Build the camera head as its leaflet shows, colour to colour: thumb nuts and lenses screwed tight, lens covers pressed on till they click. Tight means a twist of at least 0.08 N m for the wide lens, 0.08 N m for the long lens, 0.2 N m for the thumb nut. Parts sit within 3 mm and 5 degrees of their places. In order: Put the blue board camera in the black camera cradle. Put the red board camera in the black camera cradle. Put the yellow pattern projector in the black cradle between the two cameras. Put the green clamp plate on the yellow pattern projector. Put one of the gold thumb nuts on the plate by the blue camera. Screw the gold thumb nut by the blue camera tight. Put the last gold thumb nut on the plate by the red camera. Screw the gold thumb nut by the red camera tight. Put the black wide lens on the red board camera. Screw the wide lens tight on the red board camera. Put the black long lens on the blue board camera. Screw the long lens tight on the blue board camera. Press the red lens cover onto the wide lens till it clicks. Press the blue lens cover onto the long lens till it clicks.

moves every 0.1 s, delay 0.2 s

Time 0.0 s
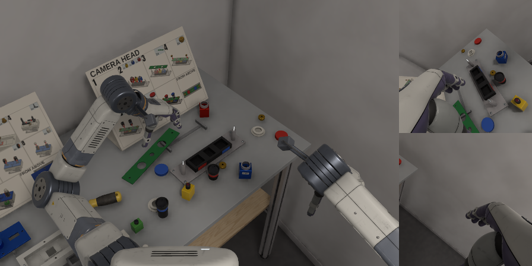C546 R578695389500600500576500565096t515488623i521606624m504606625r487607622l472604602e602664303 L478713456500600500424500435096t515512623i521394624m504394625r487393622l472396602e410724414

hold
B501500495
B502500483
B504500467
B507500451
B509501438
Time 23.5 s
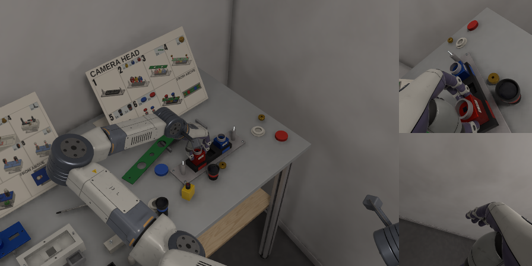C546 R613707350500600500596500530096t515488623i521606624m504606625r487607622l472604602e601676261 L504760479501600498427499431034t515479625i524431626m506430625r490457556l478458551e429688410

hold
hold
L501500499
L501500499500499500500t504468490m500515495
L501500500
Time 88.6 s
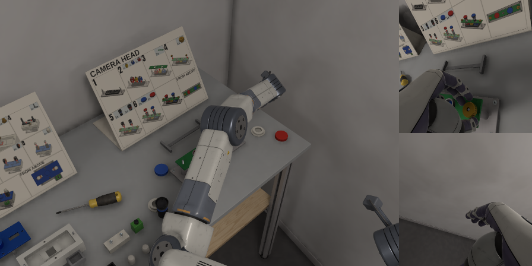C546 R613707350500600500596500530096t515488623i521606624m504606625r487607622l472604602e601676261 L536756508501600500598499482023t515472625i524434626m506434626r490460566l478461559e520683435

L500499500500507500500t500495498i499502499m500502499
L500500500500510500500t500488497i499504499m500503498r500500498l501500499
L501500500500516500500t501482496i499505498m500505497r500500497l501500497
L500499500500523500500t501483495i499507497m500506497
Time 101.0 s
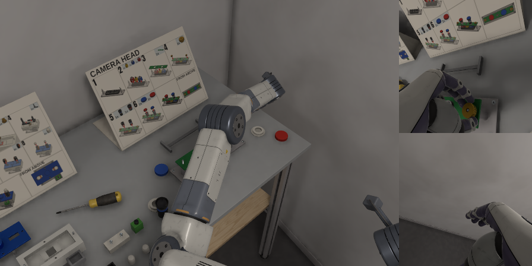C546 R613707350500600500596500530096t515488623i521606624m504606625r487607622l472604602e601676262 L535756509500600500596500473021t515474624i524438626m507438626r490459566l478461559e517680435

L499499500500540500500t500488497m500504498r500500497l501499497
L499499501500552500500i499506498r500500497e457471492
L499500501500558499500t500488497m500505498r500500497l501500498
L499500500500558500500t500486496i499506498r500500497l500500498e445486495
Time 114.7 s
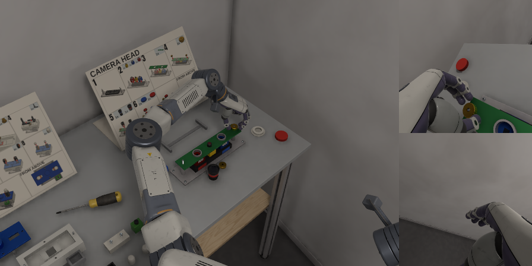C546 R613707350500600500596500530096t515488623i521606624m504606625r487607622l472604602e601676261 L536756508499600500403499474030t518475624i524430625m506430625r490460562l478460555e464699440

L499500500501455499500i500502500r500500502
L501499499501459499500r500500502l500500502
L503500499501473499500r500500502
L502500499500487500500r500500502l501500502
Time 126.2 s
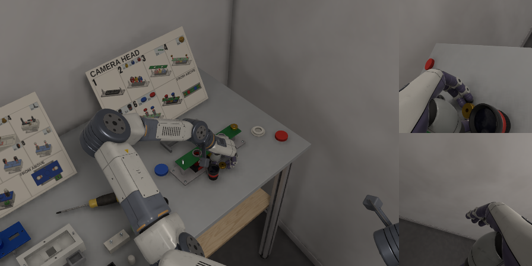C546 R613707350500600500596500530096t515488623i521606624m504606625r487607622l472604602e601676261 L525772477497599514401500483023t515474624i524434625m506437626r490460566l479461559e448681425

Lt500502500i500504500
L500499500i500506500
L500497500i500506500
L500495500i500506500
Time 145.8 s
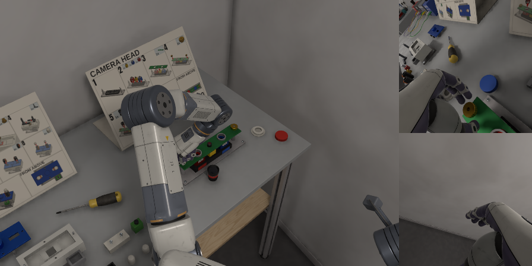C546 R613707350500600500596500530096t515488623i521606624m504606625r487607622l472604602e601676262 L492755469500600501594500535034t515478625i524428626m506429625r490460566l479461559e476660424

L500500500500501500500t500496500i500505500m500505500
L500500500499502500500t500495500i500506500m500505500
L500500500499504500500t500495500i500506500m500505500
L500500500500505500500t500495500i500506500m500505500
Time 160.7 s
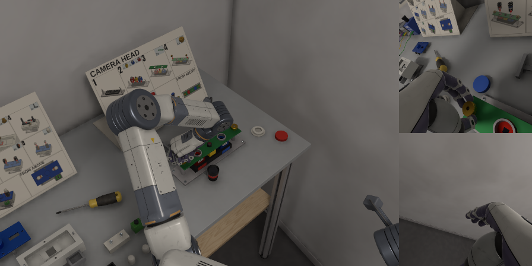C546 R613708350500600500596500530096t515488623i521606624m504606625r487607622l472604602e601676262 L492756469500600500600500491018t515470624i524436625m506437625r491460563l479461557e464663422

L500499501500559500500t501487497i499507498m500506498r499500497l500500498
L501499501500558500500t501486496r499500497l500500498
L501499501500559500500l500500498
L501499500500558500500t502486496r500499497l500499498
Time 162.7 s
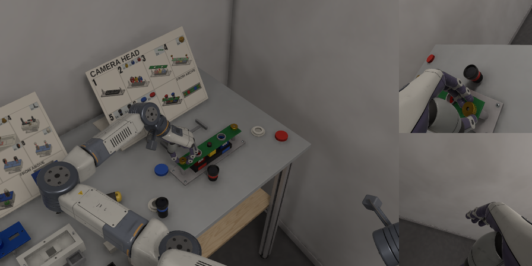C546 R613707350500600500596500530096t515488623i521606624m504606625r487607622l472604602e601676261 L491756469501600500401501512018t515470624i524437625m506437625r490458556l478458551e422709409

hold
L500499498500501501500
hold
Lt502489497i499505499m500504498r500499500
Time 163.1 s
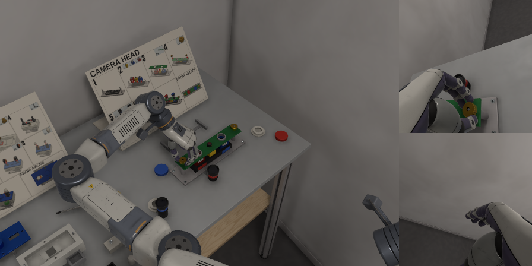C546 R613707350500600500596500530096t515488623i521606624m504606625r487607622l472604602e601676261 L492756469501600500406501535018t516471624i524437625m506438625r490458556l478458551e426710413

L500500498500498501500t500496499i500502499m500501499
L500500498500495501500t500501500i500499500m500499500r500501500
L500500499500487501500t500503500i500496500m500496500r500501500
L500500499500478501500t501504500i500494500m500495500
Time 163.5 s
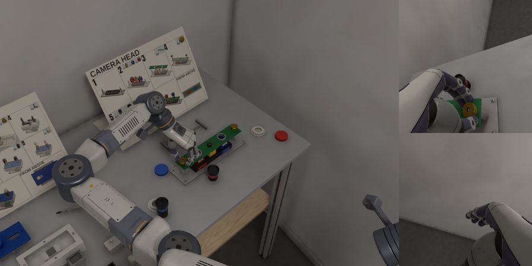C546 R613707350500600500596500530096t515488623i521606624m504606625r487607622l472604602e601676261 L492756469501600500405501532020t515473625i524437625m506437625r490458556l478458551e425710413

L499500499500464501500i500496500
L499500500500453500500
L499500500500447500500i500499500m500498500r500501502l500502504
L499500500500448500500t499500500r500501506l500501503
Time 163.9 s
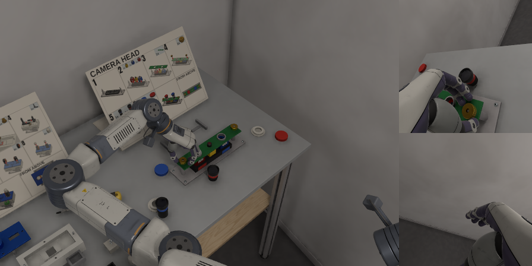C546 R613707350500600500596500530096t515488623i521606624m504606625r487607622l472604602e601676261 L492756469500600499401500488029t516476624i524432625m506433625r490458556l478458551e420706404

L500500500501455500500l501502506
L500499500501462500500t499499500l501500503
L500499500501467500500r500500502l500500503
L500500500500468500500r500500502l500500502
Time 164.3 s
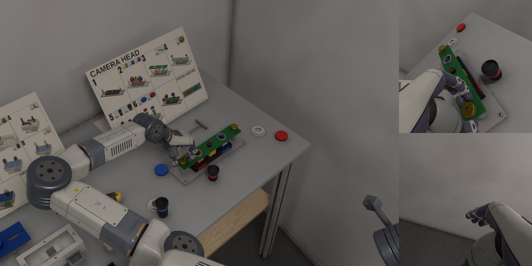C546 R613707350500600500596500530096t515488623i521606624m504606625r487607622l472604602e601676262 L492756469500600499427500432030t515476625i524431625m506431625r490459562l479460556e420686395

L501501499500470499500e526458502
L501501499500470499500r500500502e509489504
L500500500500469499500r500500502l500500501e493517506
L500500501500464500500e490529514
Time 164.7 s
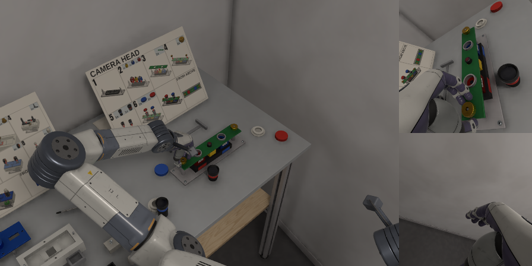C546 R614708350500600500596500530096t515488623i521606624m504606625r487607622l472604602e601676262 L492756468500600499462499408029t515476625i524431625m506431625r490459564l478460558e429670395

L499500501500455500500
L501499501501448500500r500500501l501501501e517508535
L501500501500445501500
L501500500500445501500
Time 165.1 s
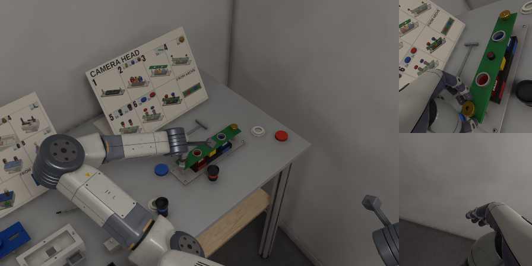C546 R613707350500600500596500530096t515488623i521606624m504606625r487607622l472604602e601676262 L491756469501600500519500402029t515476625i524431625m506431625r490460566l478461559e429678403

L500501500499445501500e536505542
L500501500499445500500
L500501500499444500500
L500501499499444501500e534503528
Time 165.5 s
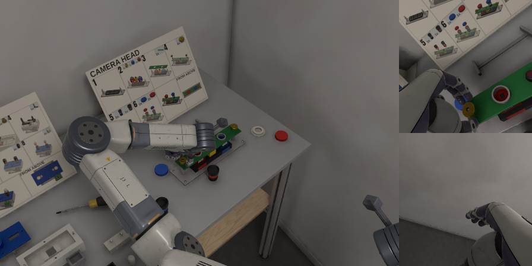C546 R613707350500600500596500530096t515488623i521606624m504606625r487607622l472604602e601676262 L492756469501600501581500442029t515476625i524431625m506431625r490460566l479461560e442680419

L500502499498443501500e541485520
L499501499498444500500e545473512
L500500499499444500500e545471507
L501499500500456500500e536477503
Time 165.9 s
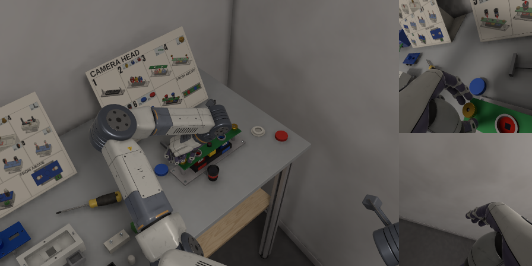C546 R613707350500600500596500530096t515488623i521606624m504606625r487607622l472604602e601676262 L491756469500600500599500516029t515476625i524431625m506431625r490460566l479461560e457676428

L501500501500477500500
L500500500500493499500
hold
hold
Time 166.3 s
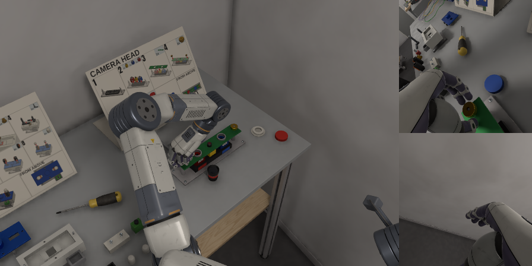C546 R613708350500600500596500530096t515488623i521606624m504606625r487607622l472604602e601676262 L492756469499600500584501554029t515476625i524431625m506431625r490460566l479461560e466671429

L500500500500502500500t500494500i500504501m500504501e504496499
L500500500499503500500e506493498
L500500500499503500500t500495500i500505500m500505500e507492497
L500500500500504499500t500500499i500507500m500506500e506493497
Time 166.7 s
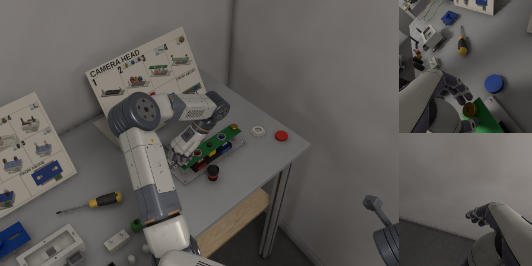C546 R613707350500600500596500530096t515488623i521606624m504606625r487607622l472604602e601676261 L492756469500600500586500552024t515473625i524434626m506434626r490460566l479461560e467669428

L500500500500508500500i500507500m500506500
L500499500500512500500t500496499i499502499m500501499
L501500500500519500500t501489498i499503498m500502498r500500498l500500499
L501500501500528500500t501484496i498505497m500503497r500500497l500500497
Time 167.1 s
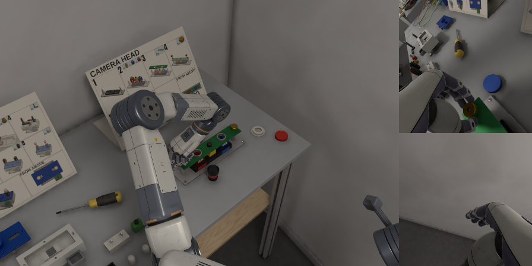C546 R613707350500600500596500530096t515488623i521606624m504606625r487607622l472604602e601676262 L491756468500600500590500543021t515473624i524437627m506438626r490460566l479461560e469667427

L500500500500541500500t501486497i499507498m500505498l501500497
L499500500500552500500t500491498i499507498m500504498r500500497e479489482
L499499500500558500500r500500497l501499497
L500500500500559500500t500489497m499505498
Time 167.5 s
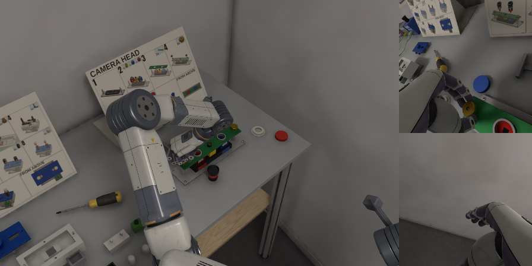C546 R613707350500600500596500530096t515488623i521606624m504606625r487607622l472604602e601676262 L492756469500600500600500491019t515470624i524436626m507437625r491460563l480461557e464663422

L500500500500559500500t501487497i499508498r500500497l500500498
L501499500500559500500t501486496m500506498r499500497l500500498
L500499500500559500500l500500498
L500500500501557499500i498509497r500499498l500499498e467498464
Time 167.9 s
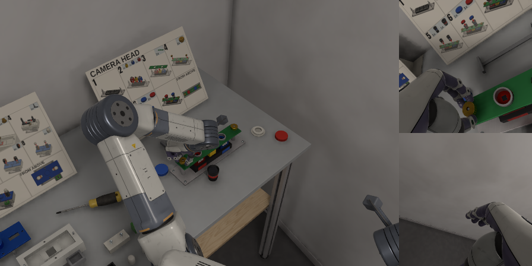C546 R613707350500600500596500530096t515488623i521606624m504606625r487607622l472604602e601676261 L492756469499600499561500421018t515470624i524436626m506437625r490460559l479461554e452659410

L501500500501551499500r500499498
L501500499500543500500e481501478
L501500500500538500500r500499499l500499499e476511484
L501500499500534500500e472520488
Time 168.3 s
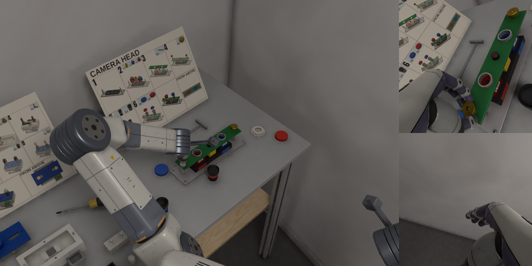C546 R613707350500600500596500530096t515488623i521606624m504606625r487607622l472604602e601676261 L491756469499600500495500400018t515469624i524436626m506437625r490459557l479460552e441659399

L501500499500531499500e473524492
L501500500500529500500r499499499e472532495
L501500500500528500500e465549496
L501500500499531500500t500490497i499507498m500505498r499499499
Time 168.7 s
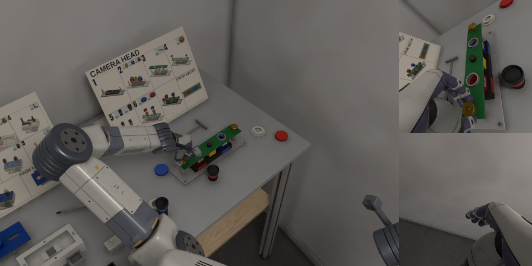C546 R613707350500600500596500530096t515488623i521606624m504606625r487607622l472604602e601676261 L491756469499600501452500412018t515470624i524436625m506437625r490458556l478459551e430668395

L501500499499535500500t500492498i499506498
L501500499500537500500t500491497
L501500499500542500500r500499500
L501500499500551500500
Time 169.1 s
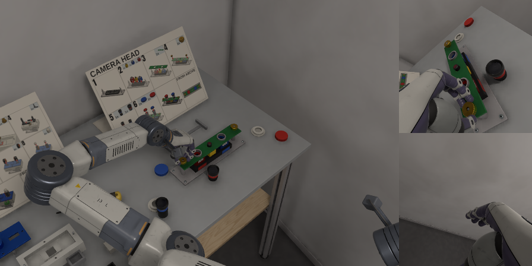C546 R613707350500600500596500530096t515488623i521606624m504606625r487607622l472604602e601676261 L491756469500600500419500442018t515470624i524437625m506437625r489457556l478459551e419691396

L500500499500557500500
L500500499500560500500t502488497i499506499
L500499499500548501500t502486497m500506498
L501499499500526501500i499507498
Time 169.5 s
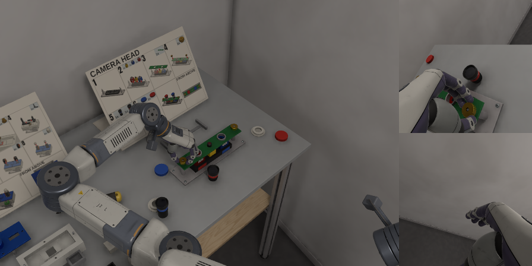C546 R613707350500600500596500530096t515488623i521606624m504606625r487607622l472604602e601676261 L492756469501600501401501513018t514471624i524438625m506437625r490457556l478459551e422709408

Lt502485496i499506498
hold
hold
L500500499500498501500t501488497i499504499m500504498
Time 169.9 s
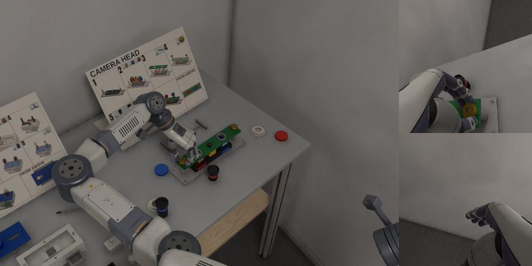C546 R613707350500600500596500530096t515488623i521606624m504606625r487607622l472604602e601676261 L492756469501600500406501535018t514471624i524438625m506438625r490457556l478459551e426710413

L500500499500494501500t500496499i500501499m500501499
L500500499500487501500t500501500i500499500m500499500
L500500499500477501500t500503500i500497500m500497500
L499500500500463501500t501504500i500495500m500495500
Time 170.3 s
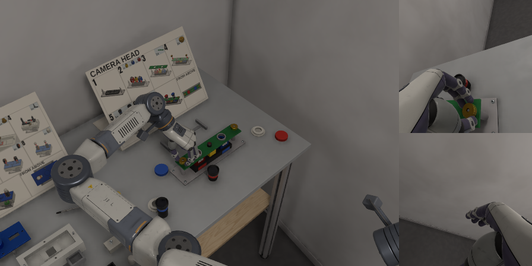C546 R613707350500600500596500530096t515488623i521606624m504606625r487607622l472604602e601676262 L492756469501600500404500528020t514473625i524438625m507437625r490457556l478459551e425710412

L499500500500452500500i500494500m500494500r500502503l500500503
L498500500501447500500r500501503l500501503
L499500500501448500500t501500500r500502506l501502506
L500499500501455500500
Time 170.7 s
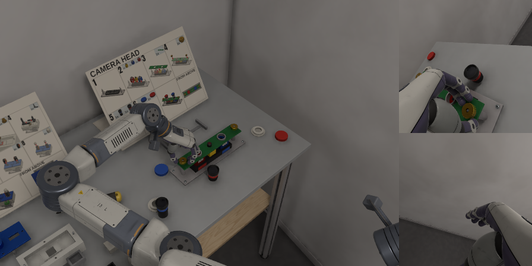C546 R613707350500600500596500530096t515488623i521606624m504606625r487607622l472604602e601676262 L492756469499600499405499470030t514477625i524432625m507431625r490458558l478459553e418702400

L501499500501462500500t500499500l500500503
L500500500501466500500t500499500r500500502l500500502
L500500500501468500500r500500502l500500502e528444498
L501500499500469499500r500500502e519467501
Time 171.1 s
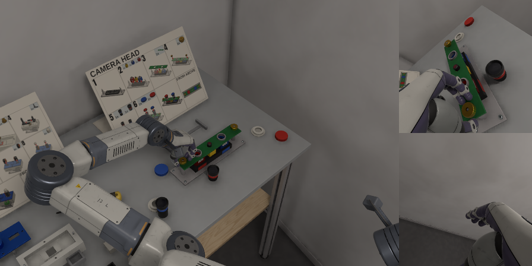C546 R613707350500600500596500530096t515488623i521606624m504606625r487607622l472604602e601676262 L492756469499600500435499424030t515476625i524431625m507431625r490459563l478460558e423680395

L501500499500470499500r500500502e503499504
L500501501500470500500e491521508
L499500502500465500500e489534516
L500500501500456500500e499528526
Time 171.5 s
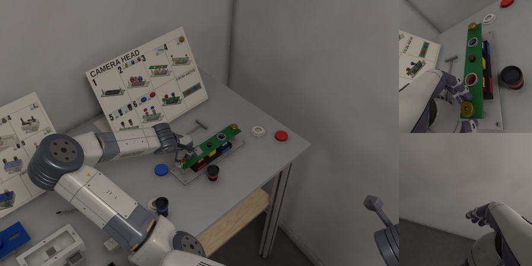C546 R613708350500600500596500530096t515488623i521606624m504606625r487607622l472604602e601676262 L492756468500600499472499404030t515476625i524431625m507431625r490459565l478461559e426675396

L501499501501448500500
L501500500500445501500
L501500500500444501500
L500501500499445501500e536504542
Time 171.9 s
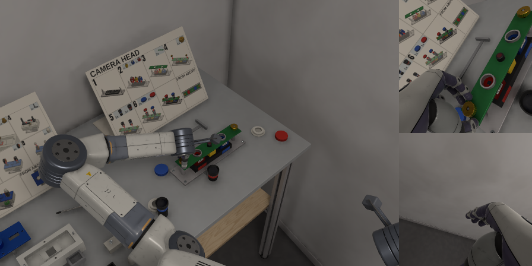C546 R613707350500600500596500530096t515488623i521606624m504606625r487607622l472604602e601676261 L492756469501600500538500407030t515476625i524431625m507431625r490459566l478461559e430682408

L499501500499445500500
L499501500499444500500e538499532
L500501499499443501500e543485525
L500501499498444501500e546474518
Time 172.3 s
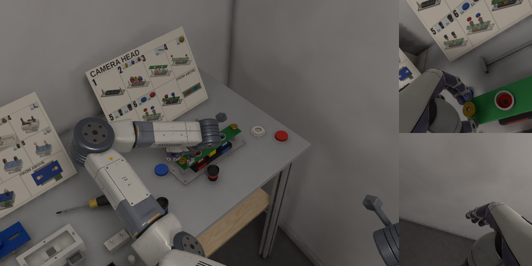C546 R613707350500600500596500530096t515488623i521606624m504606625r487607622l472604602e601676262 L492756469501600501591499459030t515476625i524431625m507431625r490459566l478461559e443684423

L501501499499444500500e546471511
L500500500499444500500e546471506
L500500500500456500500e537478503
L501499501500477500500
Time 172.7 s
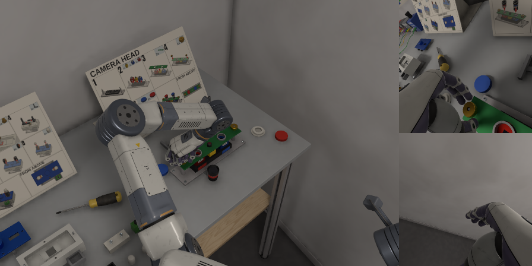C546 R613708350500600500596500530096t515488623i521606624m504606625r487607622l472604602e601676262 L491756468500600500594500535030t515476625i524431625m507431625r490459566l478461559e462673428

hold
hold
hold
hold
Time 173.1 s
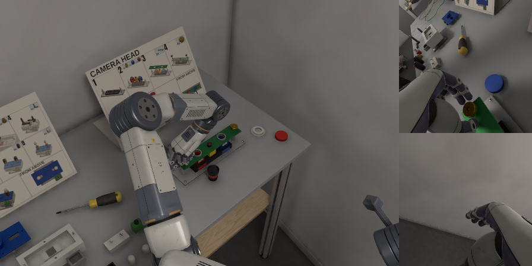C546 R613707350500600500596500530096t515488623i521606624m504606625r487607622l472604602e601676262 L492756469500600500585500553030t515476625i524431625m507431625r490459566l478461559e467670428

hold
L500500500500501499500t500494500i500504500m500504500e503495498
L500500500501502499500e506492497
L500500499501503500500t500494500i500504500m500504500e507491497
L500500499500505500500t500500499i500504500m500504500e507492497
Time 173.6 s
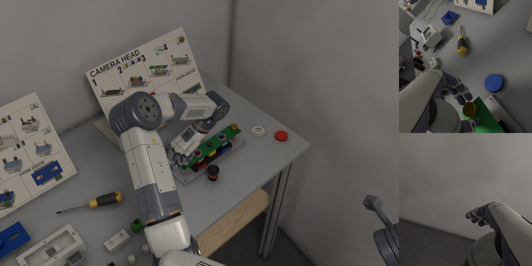C546 R613707350500600500596500530096t515488623i521606624m504606625r487607622l472604602e601676261 L492756469501600500585499552024t515472625i524434625m507433625r490459566l478461559e468669428

L500500500500508500500i500504500m500504500
L500500500500512500500i500499500m500504500
L500500500500519500500t500497500i500501500m499500500
L500500500500527500500t500491499i499504499m500501499r500500499l501500499
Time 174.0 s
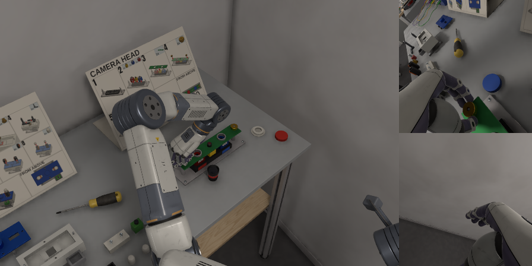C546 R613707350500600500596500530096t515488623i521606624m504606625r487607622l472604602e601676261 L492756469500600500590500543022t515473624i524436626m507437625r490459566l478461559e469666427

L500500500500540500500t501489497i499506498m500503498r500500497l501500497e487491488
L500500500500552500500t500490497i499506498
L500500500500559500500i499507499m500504499r500500497
L500499500500559500500t500490497i499508498m500505498r500500497l501500498
